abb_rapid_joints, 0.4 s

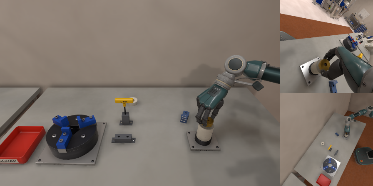R joints 92 73 -91 93 125 -77 -70, 479 -296 127, 0 0 -100, 7 100 0, 37, tips 14 20 124, 24 72 125, 6 73 125, -10 43 56, -22 42 51. Torso joints 633. Base. Camera 213 207 590, 69 -47 -55, -58 -82 -2
MoveAbsJ [92.1,73.4,-90.8,93.0,125.0,-76.9,-70.1], vmax, fine, tool0;
g_MoveTo 37.2;
Set_thumb [14.0,20.2,124.1];
Set_index [23.9,72.0,125.5];
Set_middle [5.6,72.9,125.3];
Set_ring [-9.9,42.7,55.5];
Set_little [-21.9,42.1,50.9];
Set_torso [632.8];
Set_base [0.0,0.0,0.0];

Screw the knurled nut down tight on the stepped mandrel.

MoveAbsJ [91.7,74.2,-90.4,91.0,125.0,-78.6,-72.4], vmax, fine, tool0;
g_MoveTo 22.7;
Set_thumb [15.7,24.2,124.2];
Set_index [23.9,70.1,125.5];
Set_middle [5.6,70.8,125.3];
Set_ring [-10.0,42.5,55.7];
Set_little [-21.4,41.7,51.2];
Set_base [0.0,0.1,0.1];
